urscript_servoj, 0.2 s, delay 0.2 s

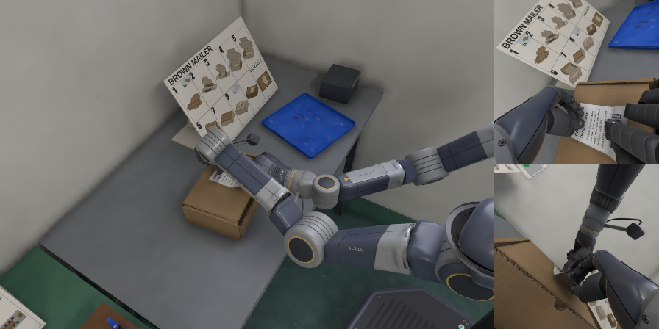R joints -22 41 -43 59 -57 -46 74, 631 167 100, 77 6 -63, 60 29 75, 0, tips 15 38 124, 23 51 125, 7 50 125, -10 43 56, -22 42 51. L joints 12 65 -21 40 37 -71 -32, 714 192 90, -1 1 -100, -85 52 1, 2, tips 15 -38 125, 23 -55 125, 6 -56 125, -10 -40 66, -22 -39 59. Torso joints 559. Base. Camera 137 635 922, 47 -46 -75, -74 -67 -6
servoj([-0.3859, 0.7179, -0.7589, 1.0359, -0.9985, -0.7994, 1.2945]) # right
rq_move(255) # right
set_thumb([0.015, 0.038, 0.124]) # right
set_index([0.023, 0.051, 0.125]) # right
set_middle([0.007, 0.050, 0.125]) # right
set_ring([-0.010, 0.043, 0.056]) # right
set_little([-0.022, 0.042, 0.051]) # right
servoj([0.2129, 1.1337, -0.3616, 0.6929, 0.6495, -1.2355, -0.5518]) # left
rq_move(249) # left
set_thumb([0.015, -0.038, 0.125]) # left
set_index([0.023, -0.055, 0.125]) # left
set_middle([0.006, -0.056, 0.125]) # left
set_ring([-0.010, -0.040, 0.066]) # left
set_little([-0.022, -0.039, 0.059]) # left
set_torso([0.559])
set_base([0.000, 0.000, 0.0000])

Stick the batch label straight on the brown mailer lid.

servoj([-0.3743, 0.6902, -0.7599, 1.0913, -0.9905, -0.8154, 1.2599]) # right
rq_move(190) # right
set_thumb([0.015, 0.023, 0.124]) # right
set_index([0.023, 0.065, 0.125]) # right
set_middle([0.007, 0.066, 0.125]) # right
set_ring([-0.010, 0.041, 0.060]) # right
set_little([-0.022, 0.041, 0.054]) # right
servoj([0.2125, 1.1207, -0.3637, 0.6808, 0.6480, -1.2276, -0.5584]) # left
rq_move(233) # left
set_thumb([0.015, -0.037, 0.125]) # left
set_index([0.025, -0.062, 0.127]) # left
set_middle([0.007, -0.059, 0.127]) # left
set_ring([-0.011, -0.040, 0.066]) # left
set_little([-0.021, -0.039, 0.059]) # left
set_base([0.000, 0.000, -0.0001])
